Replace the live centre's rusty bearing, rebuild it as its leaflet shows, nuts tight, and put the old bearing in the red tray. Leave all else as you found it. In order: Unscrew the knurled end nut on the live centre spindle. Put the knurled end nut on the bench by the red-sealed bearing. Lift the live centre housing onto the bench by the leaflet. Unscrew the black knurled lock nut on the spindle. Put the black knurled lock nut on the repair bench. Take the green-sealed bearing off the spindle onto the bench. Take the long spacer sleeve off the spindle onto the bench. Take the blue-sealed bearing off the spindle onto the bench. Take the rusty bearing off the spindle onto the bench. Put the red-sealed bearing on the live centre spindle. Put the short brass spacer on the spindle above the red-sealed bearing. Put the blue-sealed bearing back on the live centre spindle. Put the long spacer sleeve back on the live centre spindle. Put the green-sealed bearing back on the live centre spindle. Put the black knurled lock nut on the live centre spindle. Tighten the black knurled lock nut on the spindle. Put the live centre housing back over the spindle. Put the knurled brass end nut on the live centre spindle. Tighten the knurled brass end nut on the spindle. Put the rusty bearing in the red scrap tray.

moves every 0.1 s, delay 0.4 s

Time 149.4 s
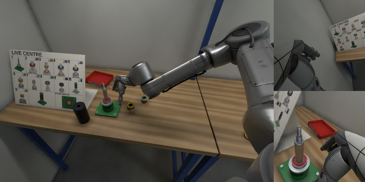C541 R474617374463592487466500594071t509490633i516609635m507547580r489544571e586539348 L344515279500600501534500406104t509510633i525388635m507387635r489387631e358521187 E480541

R499502509t501509501i500492501
R498503517t501510500i500490500
R499505524t501509499i500491499
R499506530t501509498i500491498
R498506534t502509495i500491495
R497507536t502509492i500490492
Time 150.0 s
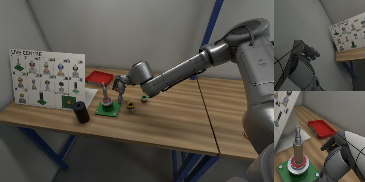C541 R474617377463592487466500594061t510498634i516604636m507547580r489544571e584538348 L344514279500600500534500406104t509510633i525388635m507387635r489387631e359520187 E480541

R497508537t502509490i500491490e478502506
R497508537t501504495i500496495
R498507537501501500500t501503497i501496497
R499509532t500502499i500497499
R499512525
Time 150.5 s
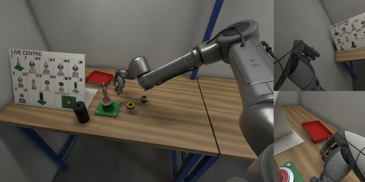C541 R472621394463592486466501594037t513514627i516586628m507547580r489544571e577539350 L344514279500600501534500406104t509510633i525388635m507387635r489387631e358520187 E480541

R500514515t501502499
R501513507t500501502i501497499
R501508501t500499501i500500499
Rt500500499i500501500
R502500499t500501498
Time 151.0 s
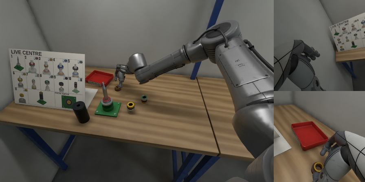C541 R470627410463592486466501594029t514519623i516581624m507547580r489544571e568542352 L344514278500600501534500406104t509510633i525388635m507387635r489387631e359520187 E480541

hold
Rt500501500
R500502499
R500507498
R501510498
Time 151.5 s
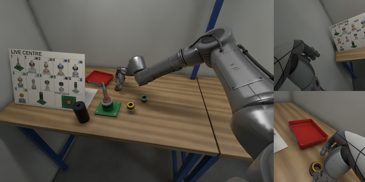C541 R470630411463592487466500594028t515520622i517581623m507547580r489544571e568545353 L344514278500600501534500406104t509510633i525388635m507387635r489387631e359520187 E480541

R502510499
R501506499
R501502499
hold
hold
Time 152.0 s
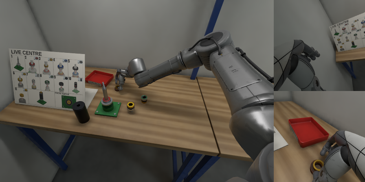C541 R470633411463592487466500594028t515520622i517581623m507547580r489544571e568548353 L344514278500600501534500406104t509510633i525388635m507387635r489387631e359520187 E480541

Ri500499500
Rt500504500i500496500
Rt501507500i501493500
Rt501510500i501491500
Rt502511500i501490500
Rt500501500i500498500
Rt500504499i501495499m500500498r500500498
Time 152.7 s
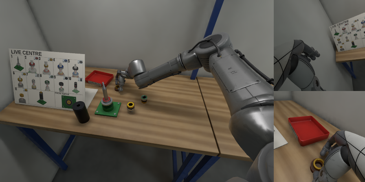C541 R470634411463592487466500594024t515522622i517578623m507547580r489544571e568549353 L344514278500600501534500406104t509510633i525388635m507387635r489387631e359520187 E480541

Ri501496498m500500496r500500497
Rt500505499i501495498r500500497
R501499499t500505499m500500497r500500497
R501497499t500505499m500500497r500501497
R500491499t500504499i500496499m500500497r500500497
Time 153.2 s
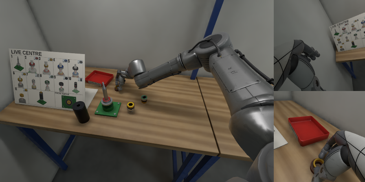C541 R470634411463592487466500594012t516531622i518570623m507547578r489544569e568549353 L344514278500600501534500406104t509510633i525388635m507387635r489387631e359520187 E480541

R500483498m500500497r500501498
R500472493r500501498e499475499
R499464485
R497459477t500504499
R496459472t500505498i501495498m500501499r500500499
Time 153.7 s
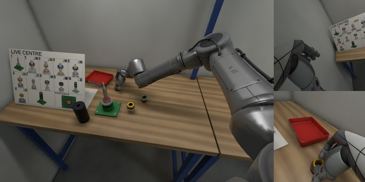C541 R470631410463592487466500594012t516531622i518570623m507547573r489544565e568546352 L344514278500600500534500406104t509510633i525388635m507387635r489387631e359520186 E480541

R495458469t500506499i501494498m500501498r500501498e504465493
R495458469t500507498m500501497e503465492
R495458468t500507498i501492497r500501498
R495459468t501508498
R495460467t501508497i502491496m500500499
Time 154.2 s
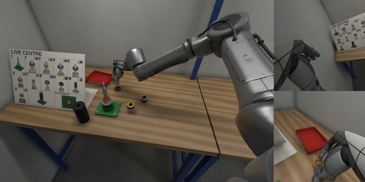C541 R468611399463592488467499594012t516531622i518570624m507548571r489545563e572531350 L344514278500600500534500406104t509510633i525388635m507387635r489387631e359520187 E480541

R494461465t501509497i502490496e499469490
R493468462t501509497e497473491
R491477458t500509498
R493493465
R497507478
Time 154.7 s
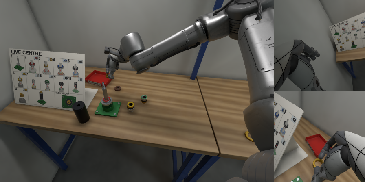C541 R465591383462592487467499594012t516531622i518570624m507549568r489546561e576516345 L344514279500600500534500406104t509510633i525388635m507387635r489387631e359519187 E480541

R500515490t501509497i501492497r500500499
R501516497t501506498i501494498
R501511499t500505499i500496499m500500501r500500501
Rm500500502
Rm500499502r500499502
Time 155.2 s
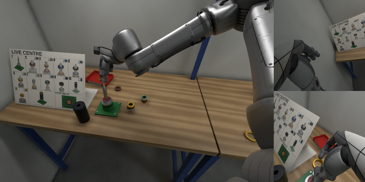C541 R462589369463592487466500594012t516531623i518569624m507549568r489546561e575514345 L344514279500600500534500406104t509510633i525388635m507387635r489387631e359519187 E480541

Rm500499502r500499502
R502499500
R503500501
R504502501
R503504500
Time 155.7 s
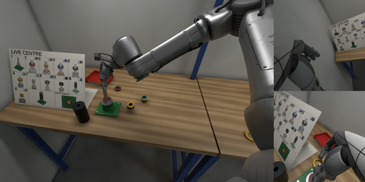C541 R462592369463592487466500594011t516531623i518570624m507548570r489546562e574516346 L344514279500600501534501406104t509510633i525388635m507387635r489387631e359520187 E480541

R502505499
R501505499
R501505499
R501505499
R501506499e496503502
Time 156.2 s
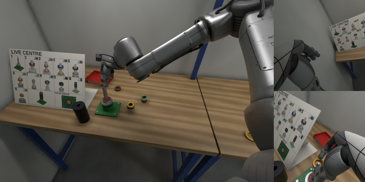C541 R462593369463592487466500594011t516531623i518570624m507548571r489545563e575518346 L344514279500600500534500406104t509510633i525388635m507387635r489387631e359519187 E480541

R501506499
R501505499
R501505499
R502505500
R502505500
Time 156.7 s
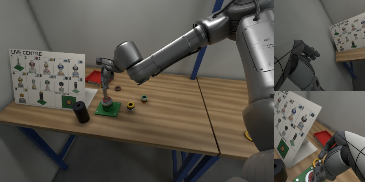C541 R462597369463592487466500594011t516531623i518570624m507548571r489545563e574520347 L344514279500600501534500406104t509510633i525388635m507387635r489387631e359520187 E480541

R501505499
R501505499
R501505499
R501503500
Rt500505498i501495498
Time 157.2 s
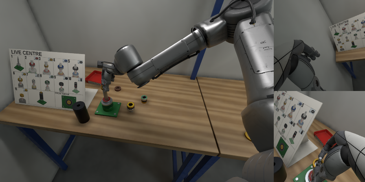C541 R462600369463592487466500594011t516531623i518569624m507548571r489545563e574522348 L344514279500600501534500406104t509510633i525388635m507387635r489387631e359520187 E480541

Rt500506498i501494498
R501500499t500507498i501494497m500501499r500500499
R501501499t500508498i501493497m500501498r500501498
R501506499t500507498m500501498
R501513499t500508497m500500498
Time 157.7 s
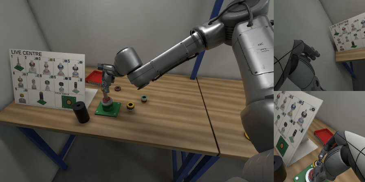C541 R462601369463592487466500594011t516531622i518569624m507548571r489545563e574524348 L344514279500600501534500406104t509510633i525388635m507387635r489387631e358520187 E480541

R501520500t500508498r500500499
R501522500e496518505
R501523500t501506498i501495498e495516504
R501522499t501505498m500500501r500500501e496518504
R501520499m500500502
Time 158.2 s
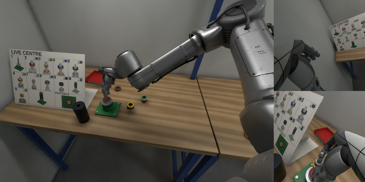C541 R462606369463592487466500594012t516531622i518569624m507548568r489546561e573528349 L344514279500600501534500406104t509510633i525388635m507387635r489387631e358520187 E480541

R501514500i500496499r500499502
R501508499m500500502
hold
Rr500500501
hold
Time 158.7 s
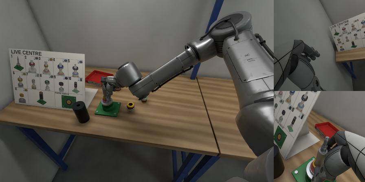C541 R462617369463592487466500594012t516530622i518569624m507548570r489546562e572536351 L344514279500600500534500406104t509510633i525388635m507387635r489387631e359519187 E480541

hold
Rt500502500i500498500
R501500500t500499500i500501500r500500499
hold
Rt500499500i500502500
R501499499t500498500
Rt500497500i500503500
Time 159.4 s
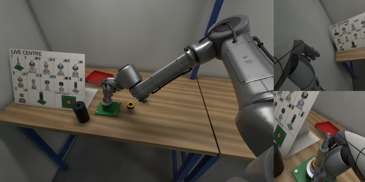C541 R462617369463592487466500594012t516531622i518569624m507548571r489545563e572536351 L344514279500600501534500406104t509510633i525388635m507387635r489387631e359519187 E480541

R501497499t499494500i499507500m500499502r500499502
R501494499t499491500i499509500m500499505r500499505
R506494501i499508500m500500506r500499506
R512497503m500500506r500499506
R520498506t500499500
R525497508m500499503
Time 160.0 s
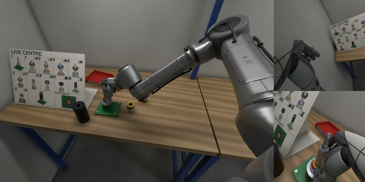C541 R462617369463592487466500594020t516525622i517575624m507548572r489545563e572536351 L344514279500600500534500406104t509510633i525388635m507387635r489387631e359519187 E480541

R523497508r500500501e518492494
R518497506m500500501e511492495
R510498503e506497498
hold
hold
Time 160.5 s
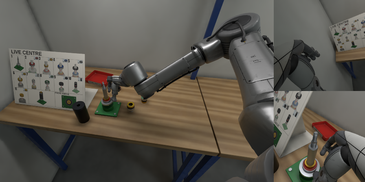C541 R470615372463592487466500594028t515520622i517582624m507547580r489543570e581534348 L344514279500600501534500406104t509510633i525388635m507387635r489387631e359519187 E480541

hold
hold
Rt499499502i499503503
Rt498492508i499511509
Rt496481512i499522511
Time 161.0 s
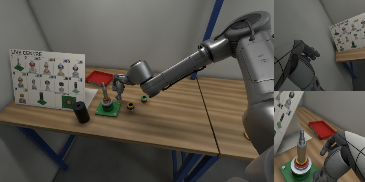C541 R473615373463592487466500594028t515520622i517582624m507547580r489543571e583534348 L344515279500600501534500406104t509510633i525388635m507387635r489387631e358520187 E480541

Rt495475508i500524506
Rt496480502i501514501
Ri501507499
Rt500495499
hold
hold
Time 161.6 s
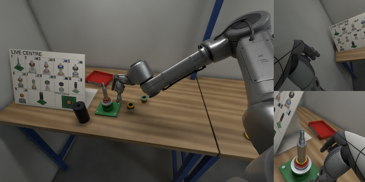C541 R473615373463592487466500594064t510497634i515608635m507547580r489543571e583534348 L344515279500600501534500406104t509510633i525388635m507387635r489387631e358520187 E480541

R504499498t500503501i500499501
R508499497t501507501i500496501
R513499496t501510501i500493501
R516499495t502510500i500492500
R519499493t502509500i500494499
R522499492t501509500i500495499
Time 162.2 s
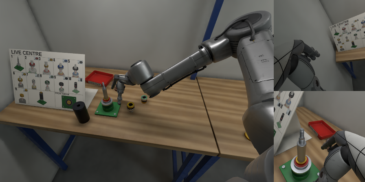C541 R474615373463592487466500594069t509493634i516609635m507547580r489543571e584534347 L344515279500600500534500406104t509510633i525388635m507387635r489387631e359520187 E480541

R525499492t502510500i500495499
R526499491t502510500i500492500
R524500492t500503500i500490500
R522502493t501503500i500495500
R516507494t500502500i500496500
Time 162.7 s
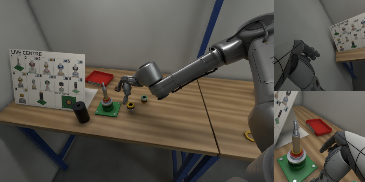C541 R484615370463592487466500594047t512509634i516597636m507547580r489543571e593534344 L344515279500600501534500406104t509510633i525388635m507387635r489387631e358520187 E480541

R511510496i500497500e504502498
R505510497i500497500e499502501
R502507498t500498500i500499500e500506501
Rt500503499i500494499m500500499r500500499
Rt500499500i500499500m499500500r500500501
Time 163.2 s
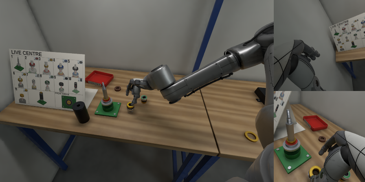C541 R493618367463592487466500594036t513515634i516587636m507547580r489543571e601535340 L344514279500600501534500406104t509510633i525388635m507387635r489387631e358520187 E480541

R501499499r500500501
Rt500500501
R501501499t500501500i500501500
R501506499m501500500
R501512499
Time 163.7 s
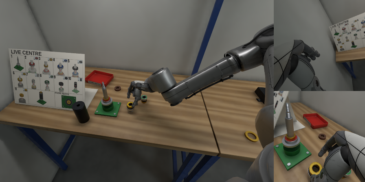C541 R494619366463592487466500594035t513515634i516584635m506547580r489543572e602536340 L344514279500600500534500406104t509510633i525388635m507387635r489387631e359519187 E480541

R501517499
R501519499
R501518499
R501515499
R501509499
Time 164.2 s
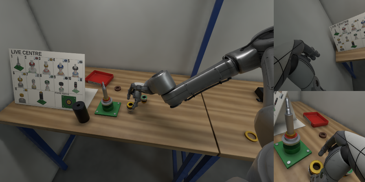C541 R494624366463592487466500594034t513516634i516585636m507547580r489543572e601540340 L344514279500600501534500406104t509510633i525388635m507387635r489387631e359519187 E480541

hold
hold
hold
R501500500t501502500i500496500
R501501500t501506500i500493500
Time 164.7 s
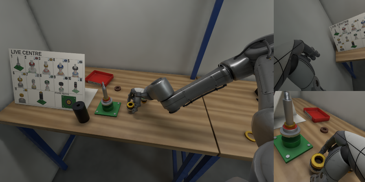C541 R494630366463592487466500594034t513516634i516585636m507547580r489543572e601546341 L344514279500600501534500406104t509510633i525388635m507387635r489387631e359519187 E480541

Rt502509500i500490500
Rt502510500i500495500
Rt501504500i500494500
Rt500502499i501494499r500500499
Rt500510497i501485496m500500497r500500497
Rt502520495i503478494
R502498499t502523495i503479494m500500496r500500497
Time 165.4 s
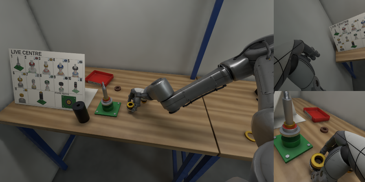C541 R493631366463592487466500594023t514523634i516578636m507547580r489543572e601546341 L344514279500600500534500406104t509510633i525388635m507387635r489387631e359519187 E480541

R502494499t502524494i503478494m500500497r500500497
R501486500t502524494m500500497r500500497e498486500
R499477500t502523494m500500497r500500497
R494468500t502523494m500500497r500501497
R488461501t502523494m500500497r500501497
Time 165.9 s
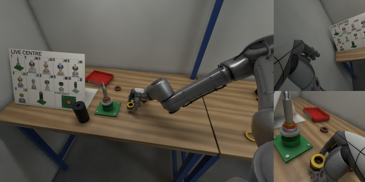C541 R494630366463592487466500594022t514523634i517574635m507547576r489544568e601545341 L344514279500600500534500406104t509510633i525388635m507387635r489387631e359519187 E480541

R482457501t502523494m500500497r500501497
R479456502t502523494m500500497r500501497e481465503
R478456501t502522494m500501497e479464502
R478456501t501522494r500501499e479465500
R477457501t501522494i503477493m500501499r500501499
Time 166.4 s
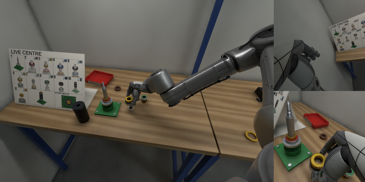C541 R490616367463592487466500594021t514524634i516575635m507547571r489545563e598533341 L344514279500600500534500406104t509510633i525388635m507387635r489387631e359519187 E480541

R476458502t501522494
R472462503t501522494
R468469504t501522494
R469486503t501522494e467487506
R474502501t501522494
